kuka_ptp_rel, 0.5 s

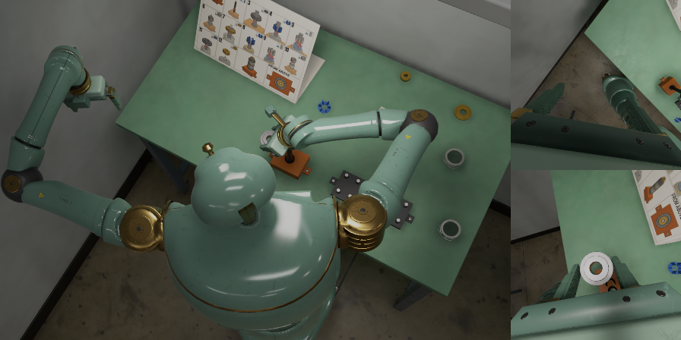R joints 77 37 -98 126 67 -68 -120, 373 -25 1033, 29 45 -84, 84 -54 0, 57. L joints 107 74 -82 103 153 -141 85, 394 419 1250, 0 0 -100, 0 -100 0, 110. Torso joints 448. Base. Camera -265 -117 2548, 34 8 -94, 0 -100 -9

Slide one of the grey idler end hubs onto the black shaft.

R: PTP_REL {A1 2.08, A2 11.09, A3 -0.30, A4 2.67, A5 9.15, A6 8.10, A7 -23.47}
R: GRIP(46.5)
L: PTP_REL {A1 0.02, A2 -0.05, A3 0.00, A4 -0.12, A5 0.04, A6 -0.06, A7 -0.02}
